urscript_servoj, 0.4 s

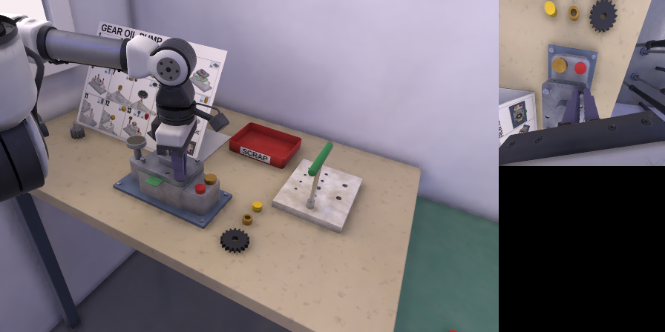R joints -73 93 92 138 90 86 2, 560 19 101, 0 0 -100, -93 -37 0, 9. Torso joints 671. Base. Camera 124 -336 517, 74 34 -58, 46 -88 7
servoj([-1.2680, 1.6148, 1.6113, 2.4172, 1.5677, 1.5083, 0.0421])
rq_move(234)
set_torso([0.671])
set_base([0.000, 0.000, 0.0000])

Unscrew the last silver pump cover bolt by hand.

servoj([-1.2689, 1.5910, 1.6279, 2.4165, 1.5984, 1.5178, -0.8472])
rq_move(237)
set_torso([0.679])
